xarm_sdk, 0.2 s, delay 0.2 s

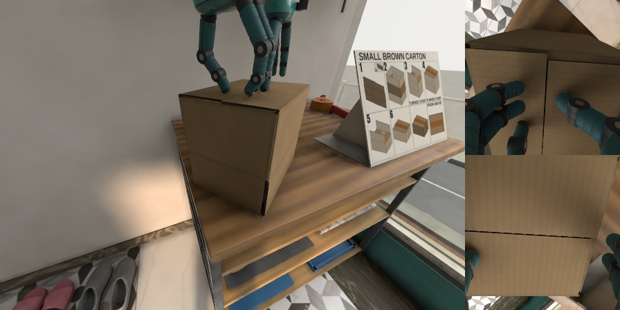R 571 -110 218, 8 -4 -100, 90 -42 9, 126, tips 0 -76 144, 12 74 146, -12 73 147. L 471 -26 217, 7 -16 -99, 56 82 -9, 32, tips 0 22 145, 12 -27 147, -12 -26 146. Base. Head -3 32. Camera 197 -5 254, 85 -4 -53, -5 -100 0
right.set_servo_cartesian([571.4, -110.2, 217.9, 174.9, 0.2, 65.0])
right.set_gripper_position(850)
right.move_thumb(0.0, -75.9, 143.9)
right.move_index(11.5, 74.2, 146.3)
right.move_middle(-11.5, 72.7, 146.9)
left.set_servo_cartesian([470.8, -25.7, 217.1, -174.6, 8.2, 146.6])
left.set_gripper_position(213)
left.move_thumb(0.0, 22.4, 144.5)
left.move_index(11.5, -26.8, 146.6)
left.move_middle(-11.5, -25.8, 146.5)
base.move(0.0, 0.0, 0.0)
head.move(-3.0, 32.0)

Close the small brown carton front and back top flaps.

right.set_servo_cartesian([571.7, -112.7, 229.0, 173.4, 0.3, 64.6])
right.set_gripper_position(696)
right.move_thumb(0.0, -59.8, 145.8)
right.move_index(11.5, 60.0, 146.7)
right.move_middle(-11.5, 59.6, 147.1)
left.set_servo_cartesian([471.2, -26.4, 237.2, -174.2, 8.1, 146.7])
left.set_gripper_position(253)
left.move_thumb(0.0, 27.8, 145.7)
left.move_index(11.5, -26.9, 146.7)
left.move_middle(-11.5, -25.8, 146.4)
base.move(0.0, -0.1, 0.0)
